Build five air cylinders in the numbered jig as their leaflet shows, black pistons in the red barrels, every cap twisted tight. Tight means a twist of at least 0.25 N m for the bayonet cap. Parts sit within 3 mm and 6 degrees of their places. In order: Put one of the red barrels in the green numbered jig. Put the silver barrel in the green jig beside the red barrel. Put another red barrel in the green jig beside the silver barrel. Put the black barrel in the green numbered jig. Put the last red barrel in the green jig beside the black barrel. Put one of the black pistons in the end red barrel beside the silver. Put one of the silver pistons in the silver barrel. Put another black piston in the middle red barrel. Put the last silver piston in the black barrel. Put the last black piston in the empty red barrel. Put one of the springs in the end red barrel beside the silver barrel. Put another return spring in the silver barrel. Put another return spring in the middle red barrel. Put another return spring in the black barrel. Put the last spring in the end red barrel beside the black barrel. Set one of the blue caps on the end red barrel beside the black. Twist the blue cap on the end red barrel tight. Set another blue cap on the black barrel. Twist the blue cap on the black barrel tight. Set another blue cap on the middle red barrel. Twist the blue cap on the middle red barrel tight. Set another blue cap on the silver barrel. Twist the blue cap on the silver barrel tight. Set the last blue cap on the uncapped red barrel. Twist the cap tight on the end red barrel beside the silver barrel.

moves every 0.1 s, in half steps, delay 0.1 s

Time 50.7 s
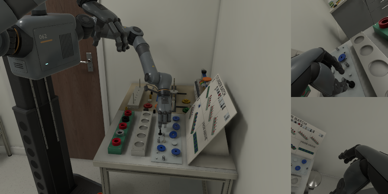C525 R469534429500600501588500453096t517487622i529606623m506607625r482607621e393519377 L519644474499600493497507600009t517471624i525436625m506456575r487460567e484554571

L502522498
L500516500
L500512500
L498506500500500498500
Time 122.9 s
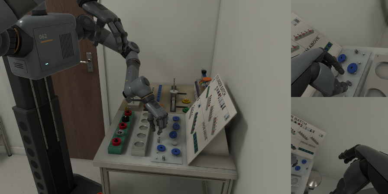C525 R469535429500600501588500453096t517487622i529606623m506607625r482607621e393518377 L512641458504600495427506568009t517472624i525436625m506456575r487460566e478573565

L506520501
hold
hold
L502512500
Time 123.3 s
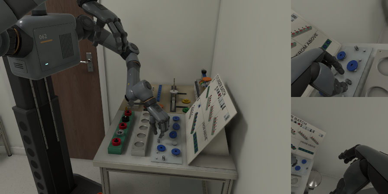C525 R469535428500600501588500453096t517487622i529606623m506607625r482607621e393519377 L514645459504600495427506568009t517472624i525436625m506456575r487460566e477575564

L502526500500498498500
L502528498
L502522498
L502516500
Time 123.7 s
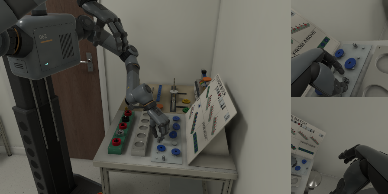C525 R469535429500600501588500453096t517487622i529606623m506607625r482607621e393519377 L515650458505600495427507568009t517472624i525436625m506456575r487460566e476577562

L498510500
L500506500
L500502500
hold
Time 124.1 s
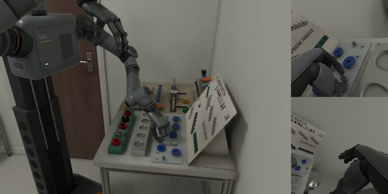C525 R469535429500600501588500453096t517487622i529606623m506607625r482607621e393519377 L515652458505600495427507568009t517472624i525436625m506456575r487460566e475579562

hold
Lt500496499i500502500
Lt500494499i500504500
Lt500495500i500504500
Lt500496500i500504500
Lt500497500i500504500
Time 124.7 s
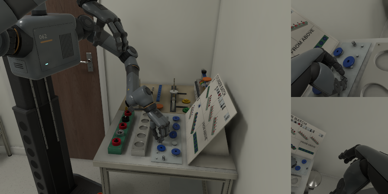C525 R469535429500600501588500453096t517487622i529606623m506607625r482607621e393519377 L515652458505600495427507568003t517467623i525439625m506456575r487460566e475579562

Lt500496500i500505500
Lt500498499i500502499
Lt500497499i500503499m500500497r500500498
L500498500t501494498i500505498r500500497
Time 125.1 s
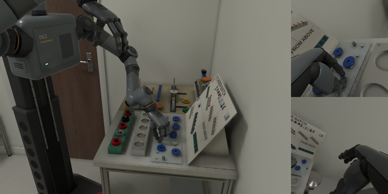C525 R469535428500600501588500453096t517487622i529606623m506607625r482607621e393519377 L515652458505600495427507568000t517466624i524442625m506456575r487460566e475579562

L500488500t501494499m500500497
L498474500t501495499m500500497r500500498
L498458500
L494446501m500500498r500499498e515470514
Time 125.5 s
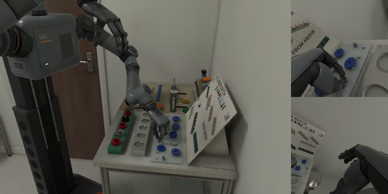C525 R469535428500600501588500453096t517487622i529606623m506607625r482607621e393519377 L514649458505600495427507568000t516465623i524442625m506456571r487460563e476578563

L474440505
L449444509
L421464514
L402488518
